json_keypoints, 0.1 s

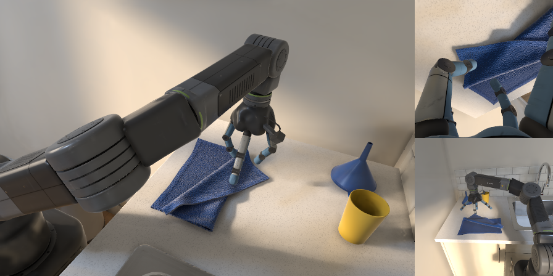R 390 -398 993, -1 1 -100, -4 100 1, 40, tips 0 -28 147, 114 0 129, 0 28 147, -114 0 129. Camera -148 -508 1414, 76 31 -57, 41 -91 5
{"arm": {"points": [391.4, -398.9, 1112.6, 391.8, -428.2, 992.4, 389.2, -368.4, 992.8], "thumb": [0.0, -28.0, 146.6], "index": [114.4, 0.0, 129.0], "middle": [0.1, 27.8, 146.6], "ring": [-114.4, 0.0, 129.1]}}

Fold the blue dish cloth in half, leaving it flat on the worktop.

{"arm": {"points": [417.0, -415.4, 1108.0, 417.9, -445.6, 988.1, 415.3, -385.7, 988.0], "thumb": [0.0, -27.6, 146.6], "index": [114.7, 0.0, 128.8], "middle": [0.1, 27.5, 146.5], "ring": [-114.3, 0.0, 129.4]}}
